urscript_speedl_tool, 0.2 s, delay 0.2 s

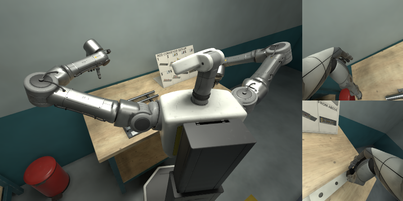R 516 757 1028, 0 100 0, 48 0 87, 17, tips 16 33 135, 25 67 136, 7 66 136, -11 43 71. L -367 516 861, 0 100 0, 65 0 -76, 104, tips 9 10 133, 25 -112 135, 6 -113 135, -11 -113 131. Base. Camera 815, 0 66 75, 100 1 0

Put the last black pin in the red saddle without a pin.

speedl(in_tool([-0.003, -0.009, -0.142, 0.00, 0.00, 0.00]), a=5) # right
rq_move(255) # right
set_thumb([0.009, 0.066, -0.024]) # right
set_index([-0.004, -0.027, -0.010]) # right
set_middle([0.000, -0.029, -0.015]) # right
set_ring([0.000, -0.002, -0.012]) # right
speedl(in_tool([0.000, 0.000, 0.000, 0.00, 0.00, 0.00]), a=5) # left
rq_move(0) # left
set_thumb([0.000, 0.000, 0.000]) # left
set_index([0.000, 0.000, 0.000]) # left
set_middle([0.000, 0.000, 0.000]) # left
set_ring([0.000, 0.000, 0.000]) # left
set_base([0.000, 0.000, 0.00])
